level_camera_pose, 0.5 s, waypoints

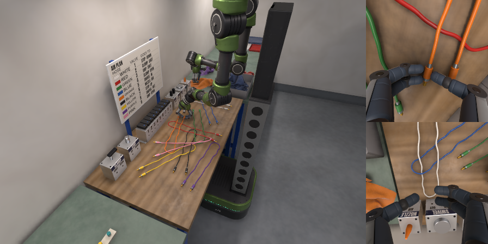R 100 795 1538, 10 99 -5, -42 0 -91, 26, tips 0 -22 130, 12 21 131, -12 21 131. L -13 966 1270, -2 100 0, -99 -3 14, 12, tips 0 15 128, 12 -14 130, -12 -14 130. Base. Camera 969, -2 62 78, 100 3 0
R525699634510599495458500409026t500500500i500500500m500500500 L497741567498600500401497514012t500500500i500500500m500500500 B500500500

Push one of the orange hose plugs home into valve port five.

R525699634510599495458500409027i500501500m500501500 L497743568497600500401497514025t500507504i500493502m500493502 B501500500
